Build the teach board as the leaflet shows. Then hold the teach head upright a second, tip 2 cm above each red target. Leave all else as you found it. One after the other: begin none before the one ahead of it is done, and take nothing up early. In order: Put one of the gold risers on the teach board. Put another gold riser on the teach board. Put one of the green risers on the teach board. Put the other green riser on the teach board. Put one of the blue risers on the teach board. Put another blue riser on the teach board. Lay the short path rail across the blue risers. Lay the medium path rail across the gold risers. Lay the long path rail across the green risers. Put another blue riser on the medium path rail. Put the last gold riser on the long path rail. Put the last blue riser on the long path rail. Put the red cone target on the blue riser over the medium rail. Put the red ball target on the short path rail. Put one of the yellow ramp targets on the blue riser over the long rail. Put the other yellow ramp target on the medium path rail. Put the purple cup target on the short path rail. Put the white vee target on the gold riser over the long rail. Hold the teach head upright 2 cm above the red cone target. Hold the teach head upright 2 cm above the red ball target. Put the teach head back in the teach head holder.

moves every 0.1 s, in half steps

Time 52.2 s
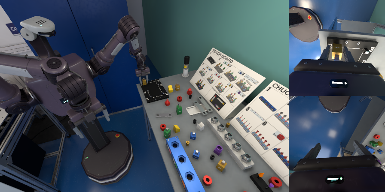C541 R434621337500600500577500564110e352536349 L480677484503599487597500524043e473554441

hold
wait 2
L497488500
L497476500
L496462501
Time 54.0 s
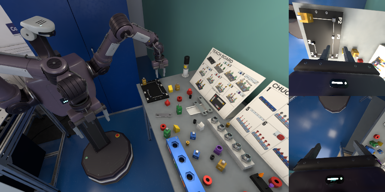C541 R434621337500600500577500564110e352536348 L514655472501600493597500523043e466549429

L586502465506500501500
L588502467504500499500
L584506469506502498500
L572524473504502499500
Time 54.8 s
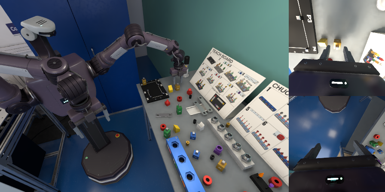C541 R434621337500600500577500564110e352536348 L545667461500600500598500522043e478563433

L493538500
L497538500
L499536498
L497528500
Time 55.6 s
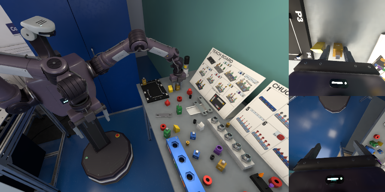C541 R434621337500600500577500564110e352536348 L544679460500600500598500522043e482569433

L497498500500500500460
L497498500500500500460
hold
L496496501500500500466
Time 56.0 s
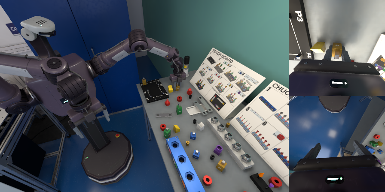C541 R434621337500600500577500564110e352536348 L544679460500600500598500522028e482569433

hold
hold
hold
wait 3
L498488501
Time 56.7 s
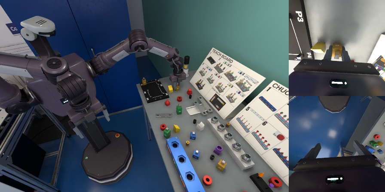C541 R434621337500600500577500564110e352536348 L544678461500600500598500522027e482569433

L498478501
L497460500
L496444501
L494432505
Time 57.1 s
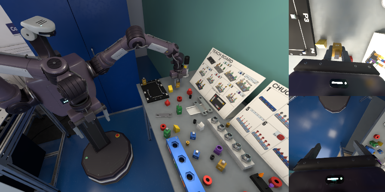C541 R434621337500600500577500564110e352536348 L545671461500600500598500522027e479565433

L484430512
L458452531
L432476549
L419490559502498499500
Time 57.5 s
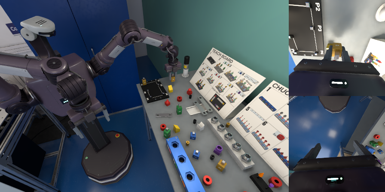C541 R434621337500600500577500564110e352536348 L536661467500600500598500522027e474557432

L417494563
L419496561
L419496561
L417498560
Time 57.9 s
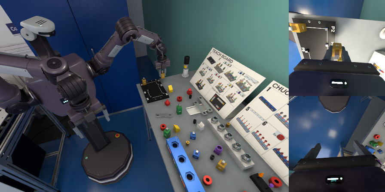C541 R434621337500600500577500564110e352536348 L519660481501600500597499523027e471554431

L419502556500498500500
L438516541
L462530526
L481528514
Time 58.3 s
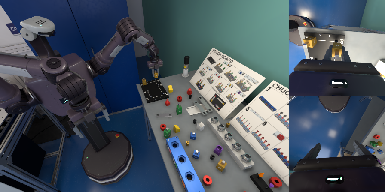C541 R433621337500600500577500564110e352536348 L505665490501600500597499524027e472555433

L492518503
L496508498
hold
hold
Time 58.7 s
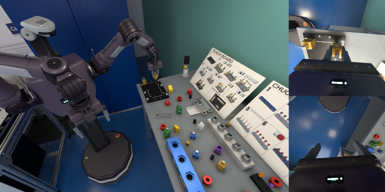C541 R434621337500600500577500564110e352536348 L505667490501600500597499524027e473556433

hold
L498498501
L497502502
L496508501
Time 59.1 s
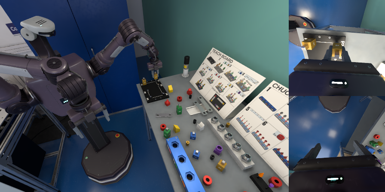C541 R434621337500600500577500564110e352536348 L505667491501600500597499524027e473556433

L496510501500498500500
L494508502
L496508501
L496508501
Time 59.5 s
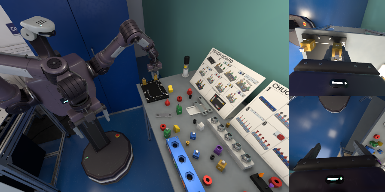C541 R434621337500600500577500564110e352536348 L504670491501600500597499525027e475558434

L497506500
L497504500
L496508501
L496510501
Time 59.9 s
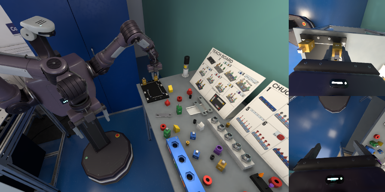C541 R434621337500600500577500564110e352536348 L505672490501600500597499524027e475558434

L496510501
L496506501
L496506501
L496506501
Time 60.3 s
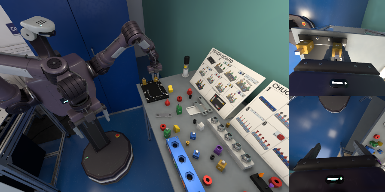C541 R434621337500600500577500564110e352536348 L505674490501600500597499524027e476559435

L496508501
L496506501
L496506501
L496508501
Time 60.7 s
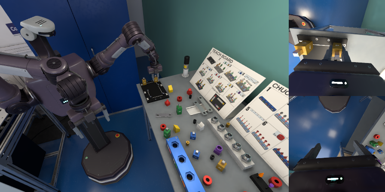C541 R434621337500600500577500564110e352536348 L505675490501600500597499524027e477560435

L496510501
L498498501
L497498502
hold
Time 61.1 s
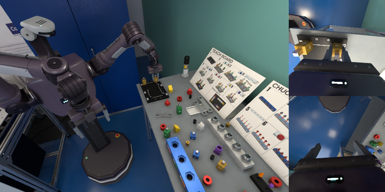C541 R434621337500600500577500564110e352536349 L505675490500600500597500524027e477560436

L496498501
hold
hold
L497498502500500500519
hold
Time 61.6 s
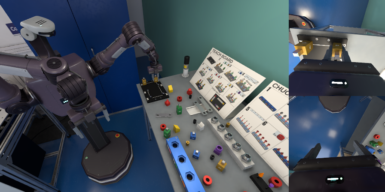C541 R434621337500600500577500564110e352536348 L505675490501600500597499524027e477560436

hold
hold
hold
hold
